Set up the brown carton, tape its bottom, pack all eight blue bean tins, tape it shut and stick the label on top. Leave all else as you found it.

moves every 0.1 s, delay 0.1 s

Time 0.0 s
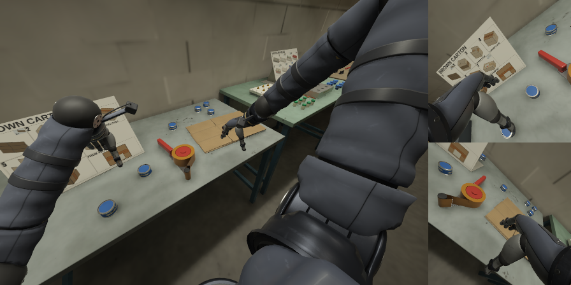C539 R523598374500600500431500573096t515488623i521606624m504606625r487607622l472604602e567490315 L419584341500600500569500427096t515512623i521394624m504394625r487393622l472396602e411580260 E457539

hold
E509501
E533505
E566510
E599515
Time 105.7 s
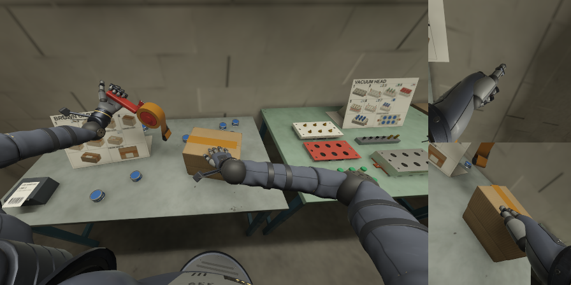C547 R506635338498599510477490597027t555604574i527644597m507648608r483645597l460623585e593590295 L401565401549427547528462412000t567406579i522451577m505458571r488461569l471457571e377556288 E509547

R504473503m499490508 L500480501499500495500
R506462498495500499500i500502498m499495503 L499479500499500495500
R514458490494500499500m497512490e509473506 L499479499499500495500
R521459484493500498500i500502497m498517485 L500481499498500495500
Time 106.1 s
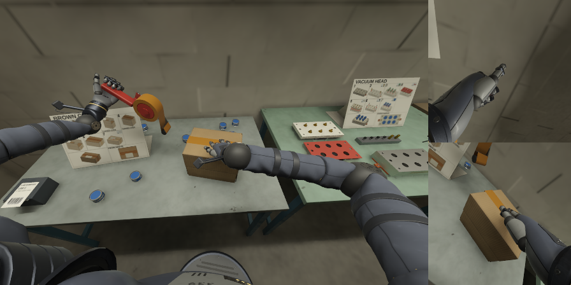C547 R508622338499600504476496597021t555604574i527644597m507635618r483645597l460623585e594584297 L401557401545425548526460412000t567406579i522451577m505458571r488461569l471457571e375554285 E509547

R527460481491500498500 L499482499498500495500
R527462480491500498500i500499500m499508492 L500483499499500495500
R523469483493500498500i500498502 L500486500499500495500
R516478488494500498500 L500490500499500496500
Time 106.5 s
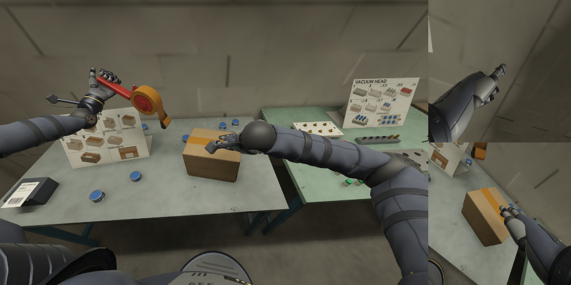C547 R519605330501600493476507597030t555604574i527644596m505653603r483645597l460623585e602573296 L400550401541423549524458413000t567406579i522451577m505458571r488461569l471457571e374553283 E509547

R509488494 L499494500
R503496498
hold
hold
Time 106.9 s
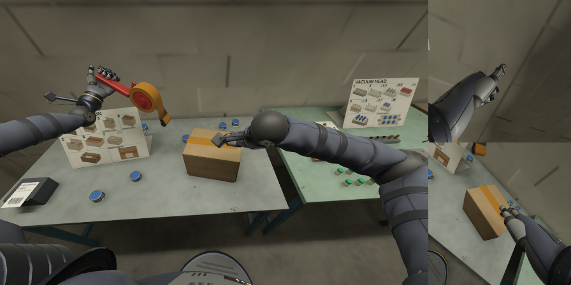C547 R522601327503599489477512597030t555604574i527643597m504654602r483645597l460623585e605570296 L400548401540422549524457413000t567406579i522451577m505458571r488461569l471457571e374552282 E509547

L501498499499500498500
hold
R505501497
R514502495
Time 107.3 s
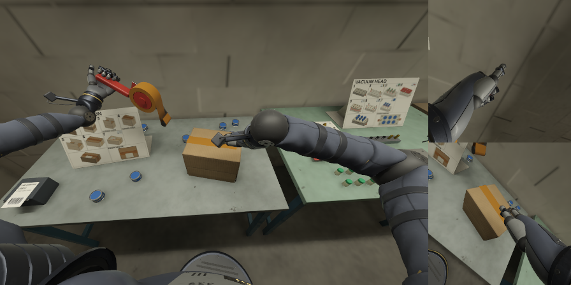C547 R522601327503599489477512597030t555604574i527643597m504654602r483645597l460623585e604570296 L400548401540422549524457413000t567406579i522451577m505458571r488461569l471457571e373552282 E509547

R526504492
R537506488
R544508485e539499463
R546508484500499500500
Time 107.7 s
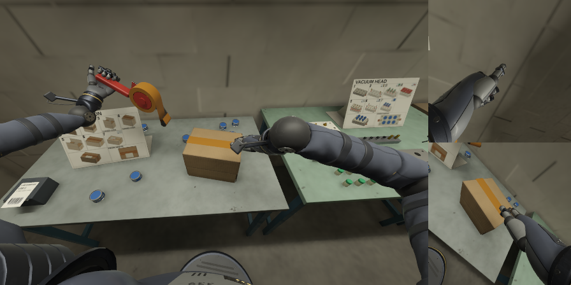C547 R534603324503599489477512597030t555604574i527643597m504654602r483645597l460623585e614571288 L400548401540422549524457413000t567406579i522451577m505458571r488461569l471457571e374552282 E509547

R540507486
R530505490
R518503494
R507501497
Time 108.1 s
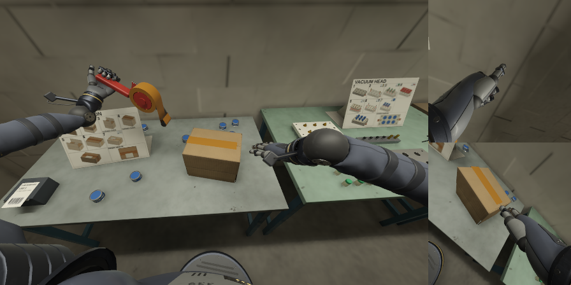C547 R550606319503599489476511596030t555604574i527643597m504654602r483645597l460623585e628570271 L400548401540422549524457413000t567406579i522451577m505458571r488461569l471457571e373552282 E509547

hold
R500500500
hold
hold
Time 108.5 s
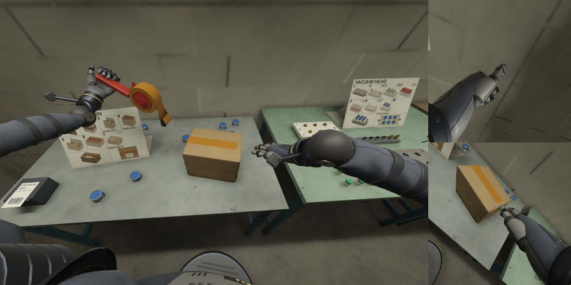C547 R551606318503599489476512596030t555604574i527643597m504654602r483645597l460623585e629569269 L400549401540422549524457413000t567406579i522451577m505458571r488461569l471457571e374552282 E509547

R492503506502502500500 L512496499500500500500
R482507513504504500500 L524493499500500502500
R471512521505505500500 L538490499500500503500
R463515527507506501500 L548487499501500505500
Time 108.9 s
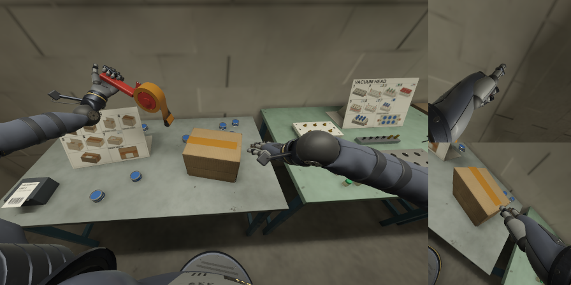C547 R545608323503600492480508598030t555604574i527643597m504654602r483645597l460623585e626571274 L406547401542424549525459413000t567406579i522451577m505458571r488461569l471457571e374552283 E509547

R459516530509507501500e462516536 L554485498501500506500e508492514
R459516530509507501500 L554485497501500506500e509492516
R459516529509507500500 L554485497501500506500e512491519
R459516529509507500500 L553486497501500506500e514491521
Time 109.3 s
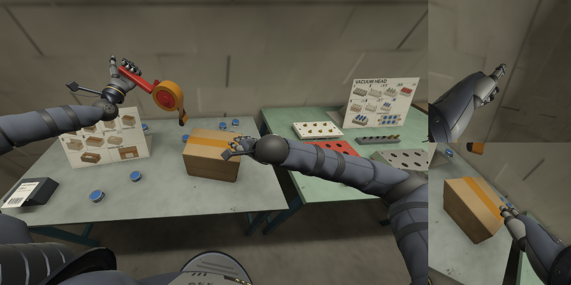C547 R528615336501600503489497599030t555604574i527643597m504654602r483645597l460623585e611578288 L429542400551427547530464412000t567406579i522451577m505458571r488461569l471457571e377550288 E509547

R459516530509508501500 L553485497502500506500e515491521
R459516530509508501500 L553485497501500507500e517488521
R459517530509507500500 L554485497501500507500e519487522
R459516530509507500500 L554485497501500506500e522486523
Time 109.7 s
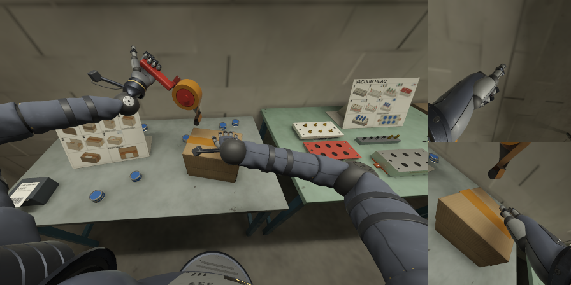C547 R510622349502599515501485599030t555604574i527643597m504654602r483645597l460623585e591584298 L453536399559433545534470411000t567406579i522451577m505458571r488461569l471457571e383545297 E509547

R459516529509507501500 L553486496501500506500e524486523
R461518527509507501500 L553488495501500507500e527486523
R470519522507505501500 L553488494502500507500e527485521
R480522514505503501500 L553490492501500507500e531485521
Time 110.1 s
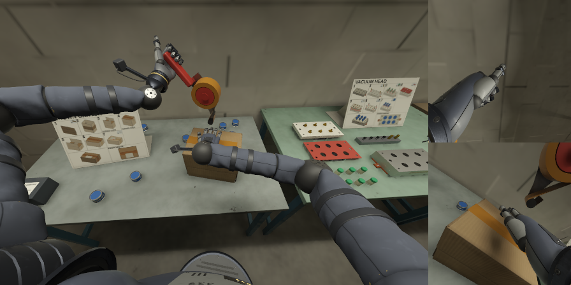C547 R493630362504596526511474596030t555604574i527643597m504654602r483645597l460623585e570589302 L476531397566439543537477410000t567405579i522451577m505458571r488461569l471457571e393540307 E509547

R491524507503502500500 L554492490501500507500e531486519
R498526502502501500500 L555494488501500507500e533487518
R501526500 L553496486501500507500e535488517
R501525499 L552497485502500507500e536488515
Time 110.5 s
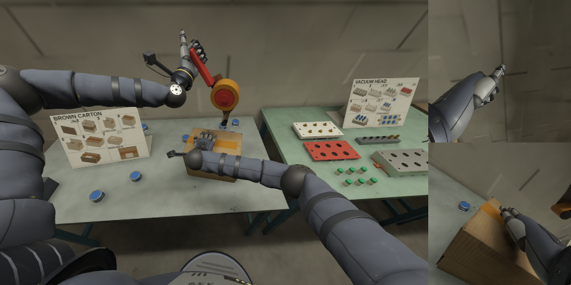C547 R490640365504596529513470595030t555604574i527643597m504654602r483645597l460623585e561593301 L499529393573446542540484410000t567405579i522451577m505458571r488461569l471457571e407534315 E509547

R500516499m500499500 L552499484502500507500e538489514
Ri500498503m500498503r500499502 L552501485501500507500e539490512
R501509499i500497503m500496505r500496505 L552502486501500507500e540491510
Ri501496505 L552502485501500507500l500500498e542491508
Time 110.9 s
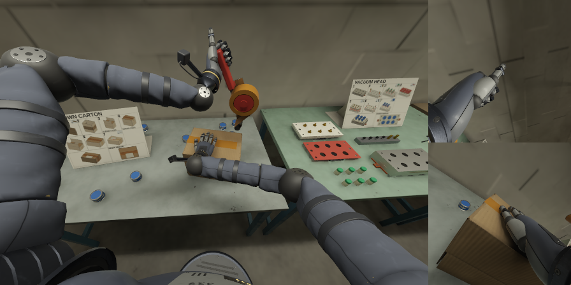C547 R490644366505594533513467593034t555604574i526647592m504659595r482649592l460624584e560595300 L522530386579454540541492409000t567405579i522451576m505458571r488461568l471457571e423529322 E509547

Rt502500500m501494507r500496505 L552502484501500508500m500499495
Rt501500500m501494508r500496505 L551502484501500508500
Ri501495506m501493508 L546503485501500506500
Rt499500500i500495507m500492509r499495506 L539505487501500505500
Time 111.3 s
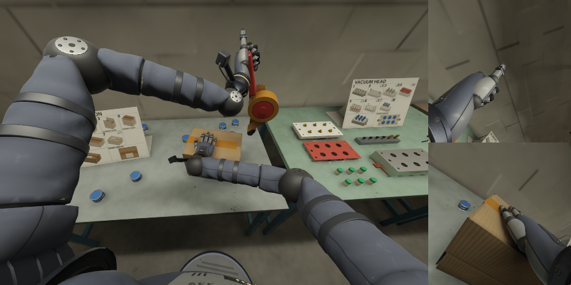C547 R490644366505594533513466593034t556604574i527647592m504658596r482648593l460624584e560595300 L544531379584462539542499409000t567405579i522451576m505458571r488461568l471457570e441526325 E509547

Ri500494507m500492510r499495507l500498501 L527509489500500504500
Ri500493508m500491510r499494507 L516512491500500503500
Ri500494507m500490511r500493508 L505517493
Ri500492509m500489511r499495506l500499501 L498521495499500501500
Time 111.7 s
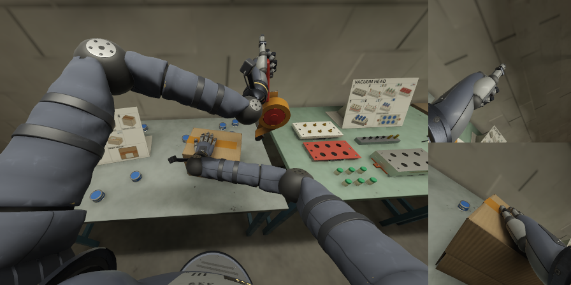C547 R489644366505594534513466593032t555604574i527646594m504656598r482647595l460622585e560595300 L555536374586466538542503409000t567405579i522451576m505458571r488461568l471457570e452527325 E509547

Rm500490511r500493508 L496526497
Ri500492509 L495529499500500500500
Rm501490511r500493508l500501500 L495533501e499526506
Ri501492508m501489512 L494535502e495532507
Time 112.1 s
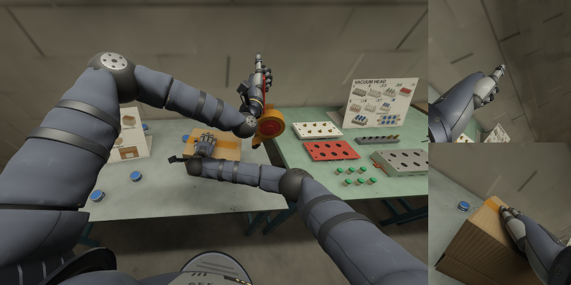C547 R489643366505594535513465593031t555604574i527644596m504655600r482646596l460622586e560595300 L553547372586467538542503409000t567405579i522451576m505458571r488461568l471457570e453533327 E509547

Rm501489512r500494506 L494536503e495534506
Rm501489512r500495505 L494535503e496533504
Rm501489511r500495505 L495529503e498526502
Rr500494506 L497520503e500516501
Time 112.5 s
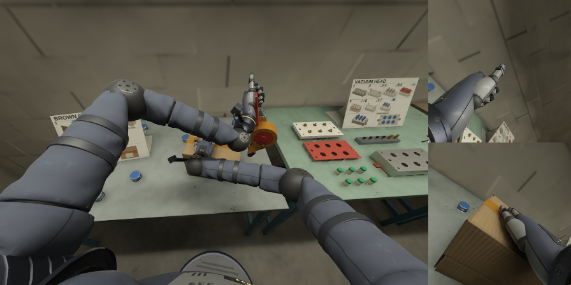C547 R490643366505593535513464593030t555604574i527643597m504654601r482645597l460623585e560595301 L551562372586467538542503409000t567405579i522451576m505458571r488461568l471457570e452546329 E509547

L498510502e499509501
Ri500493507m500488511r500494506e500500498 Le500503500
Ri500493507
hold
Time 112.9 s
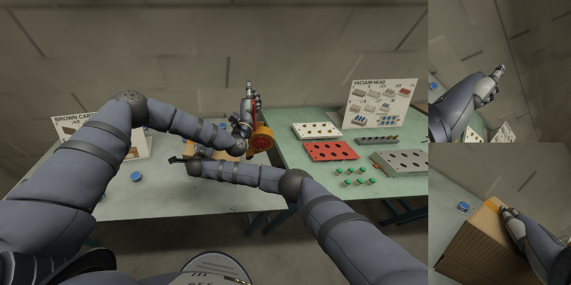C547 R490643366505593535513464592030t555604574i527643597m504654601r482645598l460623585e560595300 L550567373586467538542503409000t567405579i522451576m505458571r488461568l471457570e451552330 E509547

hold
Rm501488512
L500500503
L500501503
hold
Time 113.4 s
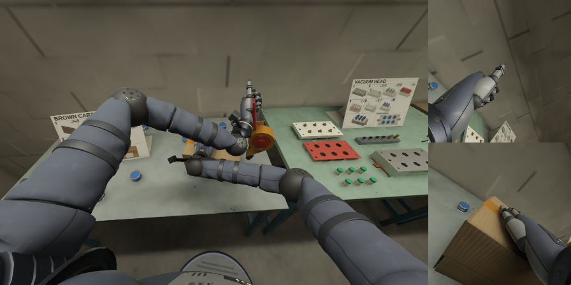C547 R489643366505593535513464592030t555604574i527643597m504653602r482644598l460623585e560595301 L550566373586467538542503409000t567405579i522451576m505459571r488461568l471457570e451551330 E509547

hold
Rr500495505
Ri500494507
L496500503500499500500
Rr500495506 L490499505
Ri500494506 L485499506501499501500
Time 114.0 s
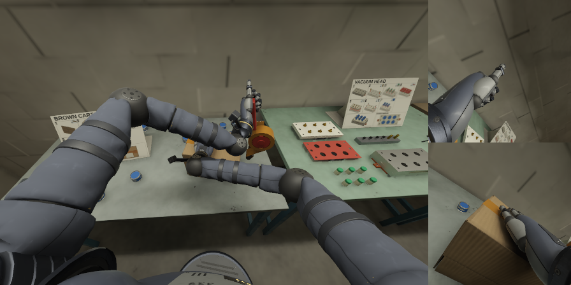C547 R489643366505593535513464592030t555604574i527643598m504653602r482644598l460623585e560595301 L550566373586467539542504409000t567405579i522451576m505459571r488461568l471457570e451551330 E509547

Ri500495506r500496505 L482499506
Ri500495505 L482498506500499500500
Rr500496504 L485496505
Rm501488512r500497504 L491492504r500499496
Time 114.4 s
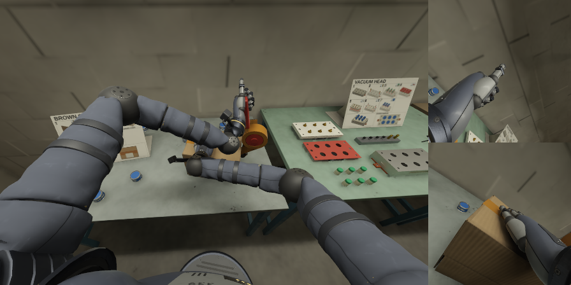C547 R489643366505593535513464592030t555604574i527643598m504654601r482645598l460623585e560595300 L543566375586467539543505410000t566405579i522451576m505459571r488461568l471457570e445550330 E509547

L496487504l500500498
L498483504
Ri501496504r501493507 L498482503
Rr501492507 L498483503
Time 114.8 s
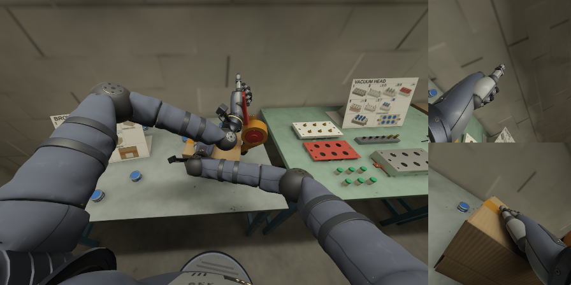C547 R489643366504593536513464592029t555604574i527642598m504653602r482645598l460623585e560595301 L541560375585465540544504410000t566405579i522451576m505459570r488461568l471458570e442548329 E509547

Ri501496503r500497503 L498485503l500500498
Ri500497503r500497503 L497487503r500499496
Ri500497502r500498502 L496491503
Ri500497502m500489511 L493495504e493490498
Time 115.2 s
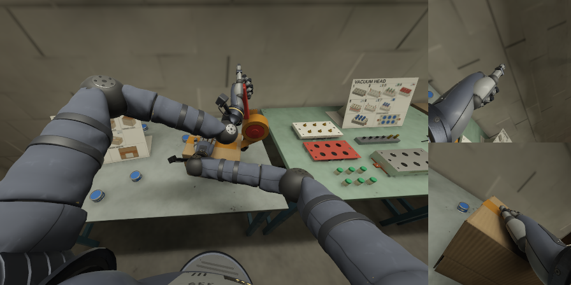C547 R489643366505593536513464592029t555604574i527642599m505653602r482644598l460623585e560595301 L540554376585465540544504410000t566405579i522451576m505459570r488461568l472458570e440544329 E509547

Ri500498501 L491498504e492492498
Ri501499500m501489511 L489500504i500501497
Ri501500499m501489511r500497502 L486502505
Ri501500498 L483503507l500500498
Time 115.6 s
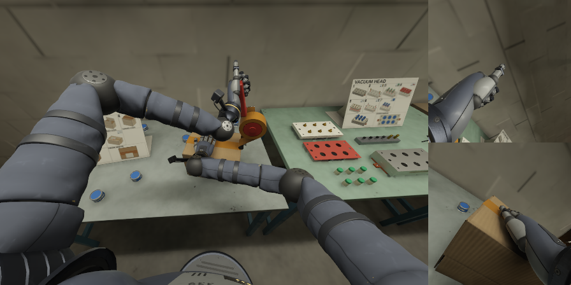C547 R489643366504593535513464593030t555604574i527643598m504654602r482645598l460623585e560595301 L537552376585466540544504410000t566405579i522451576m505459570r488461568l472458570e437541328 E509547

Ri501501497 L482504506
Ri501501496m501489511r501496504 L482504506
Ri501502496r500497504 L481504506
Ri501502495r500495506 L485504506
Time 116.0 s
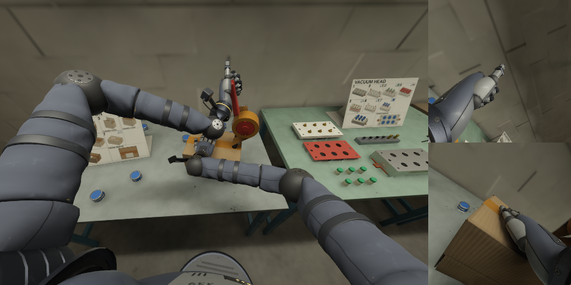C547 R490643366505594535513465593031t555604574i527645595m504655600r482645596l460623585e560595301 L530552378585466540544505410000t566405579i522451576m505459570r488461568l472458570e431541327 E509547

Ri500500498m500487513 L492504504
Ri499498503r500496505
Ri499500502m501486514
Ri500500502m501485514r501496506
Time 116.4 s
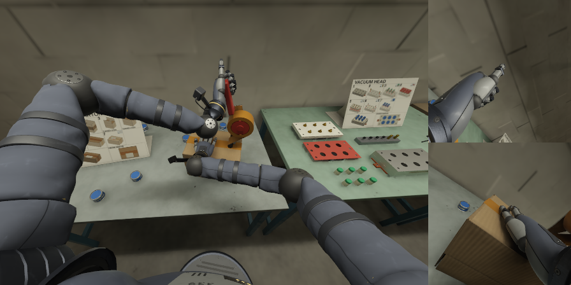C547 R490643366505594535513465593032t555604574i527645592m504655599r482646596l460623585e560595301 L526552379585466540544505410000t566405579i522451576m505459570r488461568l472458570e427540326 E509547

R501504503i500498503m501485515r501495506 L498504503
R502494507m501484515 L495504503
R506485503493498501500r500496504 L493504503
R511479493491494501500 L491504503
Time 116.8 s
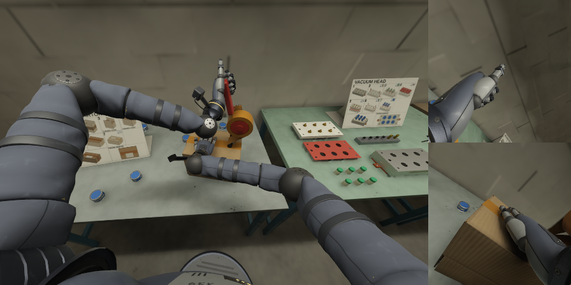C547 R490641367505594533513466593029t555604574i527644596m505651604r483643600l460623585e560594301 L525552379585466540544505410000t566405579i522451576m505459570r488461568l472458570e426540326 E509547

R517479479490490500500m500490508r500502497e536487503 L490504502l500500498
R521483466490487500500m499500500r500503497e543489499 L491504501i500501497
R522487458489485500500m499508493r500503497e544492494 L492504501
R522489457489485499500m499510491e543492492 L491504502
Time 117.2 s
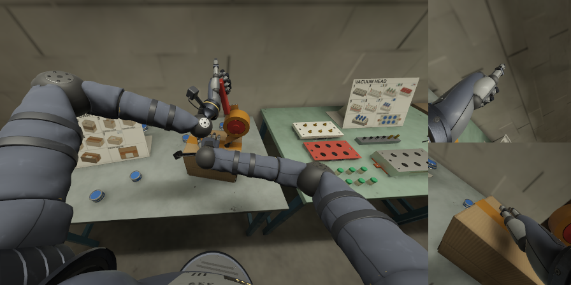C547 R496634358501597523500477597023t555604574i527644596m505639615r483643599l460623585e574590301 L521552379585466540544504410000t566405579i522451576m505459570r488461568l472458570e423540324 E509547

R520491460490486499500m500509492e538491491 L489504503m500499495
R517493465491488499500m500506495e532492491 L487504504
R512495475493491500500m500504496 L483504504500500500500
R506500488496495500500m500502498 L478504505500501499500
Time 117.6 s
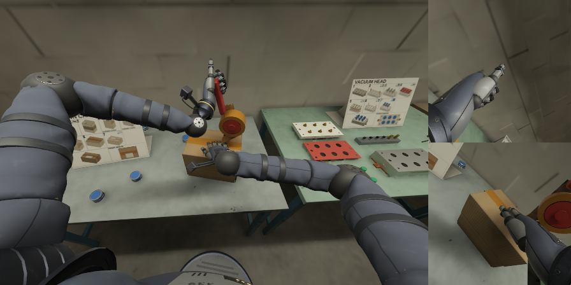C547 R504630340499600509480491598029t555604574i527644596m505651604r483645598l460623585e590587298 L516552380585466540544504410000t566405579i522452576m505459570r488461568l472458570e419540323 E509547

R502504497 L473504506500501499500e480501491
R500506500 L471504506499500498500l500500498e479501490
R499508501 L471505506499500498500e480503490
R500510500 L472505506499500497500e481504490
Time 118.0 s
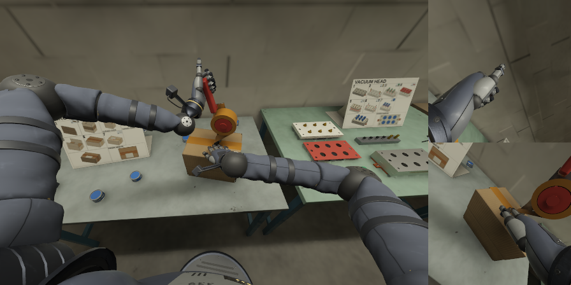C547 R506631337499600506476494597030t555604574i527644596m505653602r483645598l460623585e593587296 L506552382584464540543502410000t566405579i522452575m505459570r488461568l472458570e411540319 E509547

R500511500 L472505506499500497500
R500512501 L471505506499500497500i501501497
R500512501 L470505506500500496500
R500512500 L470506506499500496500
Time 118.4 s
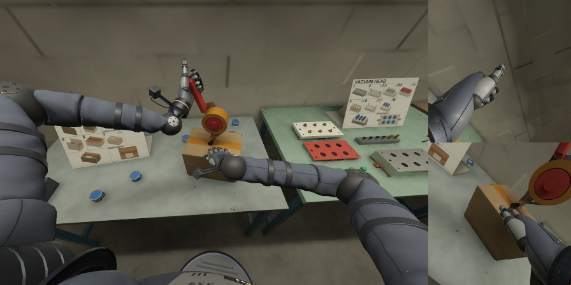C547 R506635337499600506476494597030t555604574i527644596m505654602r483645598l460623585e592589295 L494552385582460541544499410000t566405579i522452575m505459570r488462568l472459570e402542315 E509547

R500513500 L471506506499500496500
R500513500 L471506507499501496500
R500512500i500499502r500499501 L472507508499501495500r500499496e486506489
Rr500498502 L472507508499500495500e487504489
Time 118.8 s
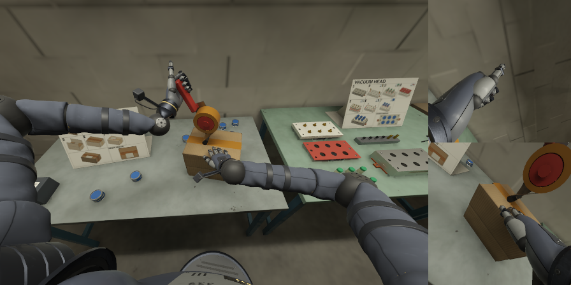C547 R506638338498600509476491597033t555604574i527645594m503658596r482647595l460623585e593591295 L481553387579454541543494410000t566405579i522452575m505459570r488462568l472459570e394545310 E509547

Ri500497504r500497503 L472507508499500495500e489504490
Ri500498503m502494508r501496505 L473507508499500495500i500501497r500499495
Rm502493509r501496505 L472507508499500495500m500499495
Ri501497503m502492510 L473507507499500495500
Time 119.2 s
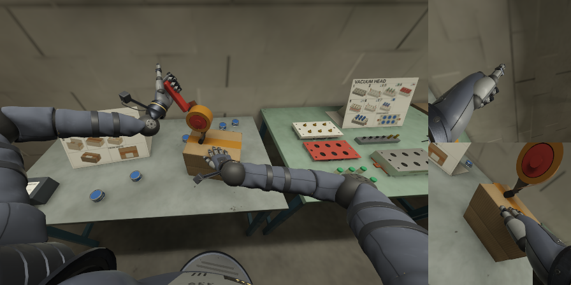C547 R506638338497599510476489597034t555604574i526646594m503659595r482648594l460623585e593592294 L470554390574448542542489410000t566405579i522452575m505459570r489462568l472459570e390547306 E509547

Ri501497504m503491510r501495506 L479505506499500496500i500501497l500500497
Rm503490511r501494507 L489503504
Ri501496504m503489512
Rm503487514r501494507 Li500501497
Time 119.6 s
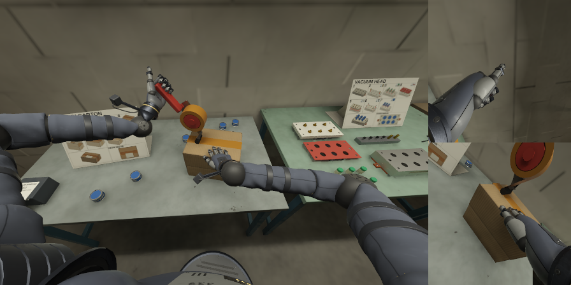C547 R506638338497599511477489597033t555604574i527646595m503657597r482647595l460623585e593592294 L461556391570443543541484410000t566405579i522452575m505459569r489462567l472459570e387549302 E509547

hold
Ri500495504m503487514r501494506
Ri500495505m503489512
Rm503489512 L495503503500500500500
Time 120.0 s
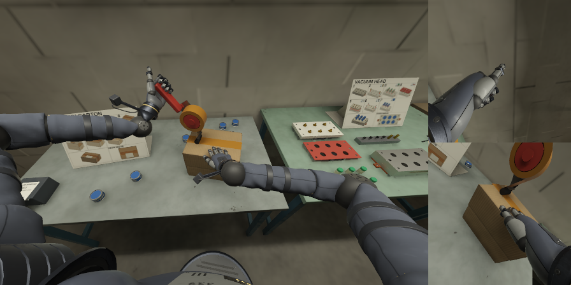C547 R506638338497599512476488596031t555604574i527643596m504656599r482645597l460623585e593592294 L461556391571443543541484410000t566405579i522452575m505459569r489462567l472459570e386549302 E509547

Rm503488513r501495505 L486505505500500497500
Ri499496505m502487513r500495506 L478508507500500496500
Rm502487514 L476508507499500496500i500501497e495501494
Ri499496505m502486514 L476509507499500495500
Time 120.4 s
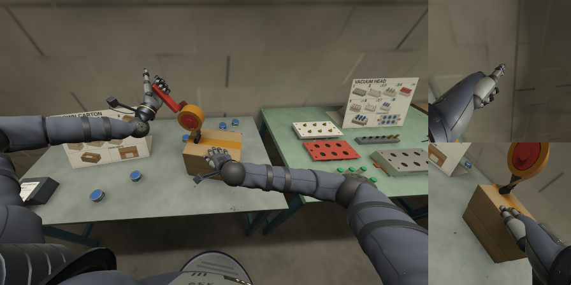C547 R505637338497599512476488596030t555604574i527642597m504655600r483644598l460623585e593592294 L456557392568440543541482410000t566405579i522452574m505459569r489462567l472459570e385550301 E509547

Ri499497503r501496504 L478508507499500495500i500501497
Ri500498502m503487513 L479508507499500496500
Rm503487513 L480509506499500496500
Rm503486513r500497503 L480508505500500496500i500501497
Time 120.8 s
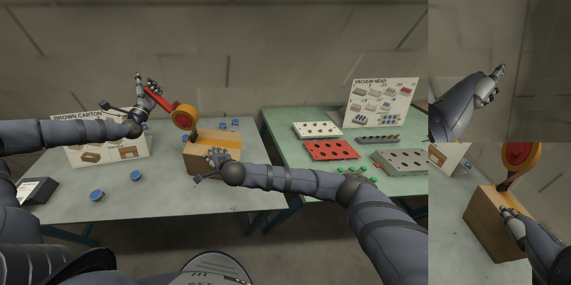C547 R505637338497599512476487596030t555604574i527642598m504654601r483643599l460623585e593592294 L446560394563436544539477411000t566405579i522452574m505459569r489462567l472459570e383551299 E509547

Ri499498502r500498503 L481508505500499496500
L481508506499499496500
Ri499499502r500498502 L482508506499500496500
Rr501495504 L482508506499500497500i501501497
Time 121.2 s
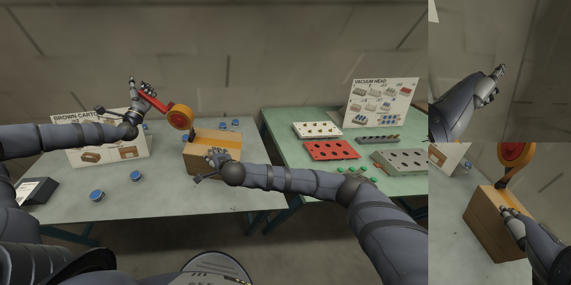C547 R506637338497599512476487596030t555604574i527642598m504654601r482644599l460623585e593592294 L438563396557432545537473411000t566405579i522452574m505459569r489462567l472459570e382553297 E509547

Ri499499501m503485514r501496504 L482508505499500497500
Rr500498502 L483508505500500497500
Rr500499501 L486508504500500497500
L488507504500500498500
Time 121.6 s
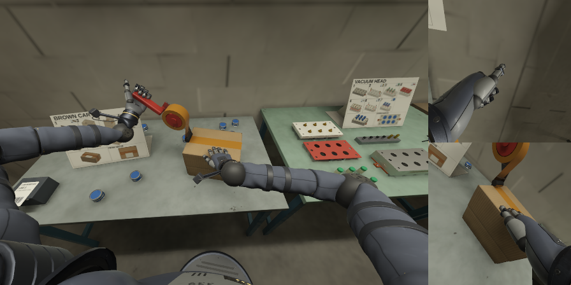C547 R505637338497599512476487596030t555604574i527642598m504654601r482644599l460623585e593592294 L430565398553429546535469412000t566405579i522452574m505459569r489462567l472460570e381555296 E509547

Ri500500501m503485515 L488507504499500498500
Rm503484515 L489506504499500497500l500500498
L489505504
R501511498i500500499m503483516 L490505504500500497500
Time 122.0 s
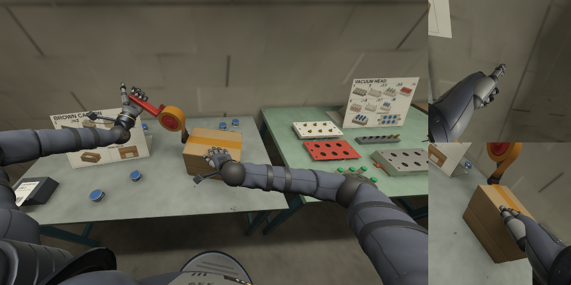C547 R506637338497599512476488596031t555604574i527644597m504655600r482644598l460623585e593592294 L425568398551428546534468412000t566405579i522453574m505459569r489462567l472459569e381556296 E509547

Ri500499500r501499501 L493506503
L499506503499500497500
Ri500500499m503483516 L504506502498500497500
Rr500499502 L507505501
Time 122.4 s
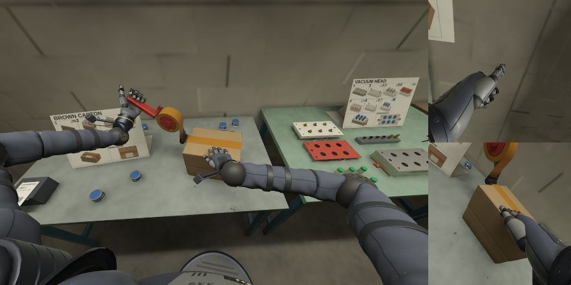C547 R506637338497599512477487596030t555604574i527643598m504654601r483644598l460623585e593592294 L422571399550426546534468411000t566405579i522453574m505459569r489462567l472460569e382557296 E509547

Ri500501498m503482517 L509504500499500497500
Ri500501498r500499501 L509505500
Ri500501498r501500500 L508508500
Ri500501497r501500500 L508510500i500500496
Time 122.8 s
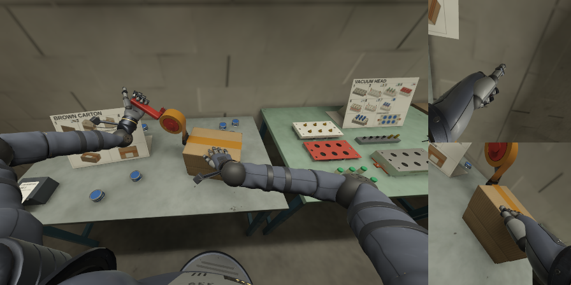C547 R506637338497599512477487596030t555604574i526643598m504654601r482644598l460623585e593592294 L425573399549426546534467412000t567405580i522453574m505459569r489462567l472459569e383558298 E509547

Ri500501497 L507512501
Ri501502496m504481517r500499501 L505511501
Ri501503495 L503506501498500495500
Ri501503494
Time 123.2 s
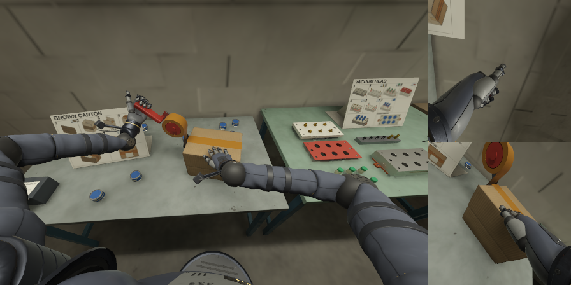C547 R506637338497599512477487596030t555604574i526643598m504654601r483645598l460623585e593592294 L427578398551427546534468412000t567405580i522453574m505459569r488462567l472459569e384560299 E509547

Ri501504493 L503499502
Ri501505492m504480517
Ri500502497r499500500 L496500502
Ri500501499m504480518 L484500503
L474499503
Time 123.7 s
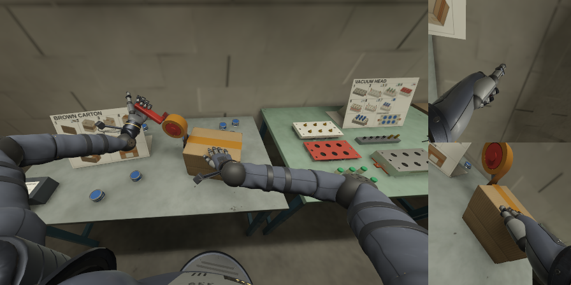C547 R506637338497599512477487596031t555604574i527646594m504654601r483645598l460623585e593592294 L426579398551427546534468412000t567405580i522453574m505459569r488462567l472459569e384560299 E509547

Ri500501499m503479518 L469497504
Rm503479519 L466490505
Rm503478519 L463479507499500497500
R502508499e498494503 L467473508e491488488
